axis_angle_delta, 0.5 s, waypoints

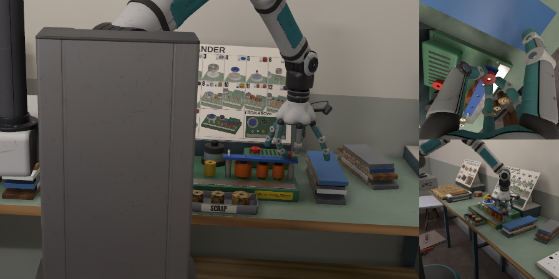R 457 -465 81, 0 0 -100, -79 61 0, 22, tips 0 -19 144, 89 -29 145, 11 15 145, -12 15 146, -89 -29 145. Base. Camera -1178 -19 646, 94 -12 -31, -11 -99 5

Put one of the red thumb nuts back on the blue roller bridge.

position: -0.1 0.0 0.0; rotation: 0.00 0.03 1.00 4.1; gripper: 2.5; thumb: 0.0 -0.1 0.0; index: 0.0 0.0 0.0; middle: 0.1 0.1 0.0; ring: -0.1 0.1 0.0; little: -0.1 0.0 0.0
base: 0.0 0.0 0.0
